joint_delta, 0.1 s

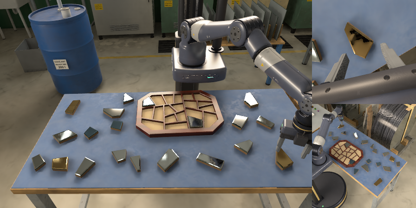R joints -26 77 25 0 78 48, 663 294 68, 0 0 -100, 38 92 0, 69. Torso joints 530. Base. Camera 1195 -135 722, -78 -5 -63, -3 100 -5

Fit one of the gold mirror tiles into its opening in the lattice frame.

R499507507500486498500 B500500500
